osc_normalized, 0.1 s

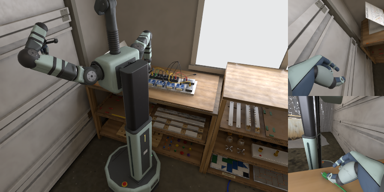R 120 -366 73, -62 22 -75, 33 94 0, 12, tips 13 22 104, 13 56 105, 6 36 62, -8 34 55. L 435 245 502, 0 0 -100, -93 36 0, 11, tips 13 -23 105, 13 -56 105, 5 -36 62, -8 -34 55. Base. Camera -792 718 996, 53 -61 -58, -77 -64 -3

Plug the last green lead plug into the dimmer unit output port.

[0.002, 0.005, -0.010, 0.000, 0.000, 0.000, 0.72, 0.000, 0.000, 0.000, 0.000, 0.000, 0.000, 0.000, 0.000, 0.000, 0.000, 0.000, 0.000, 0.000, 0.000, 0.000, 0.000, 0.000, 0.000, 0.74, 0.000, 0.000, 0.000, 0.000, 0.000, 0.000, 0.000, 0.000, 0.000, 0.000, 0.000, 0.000, 0.000, 0.000, 0.000]
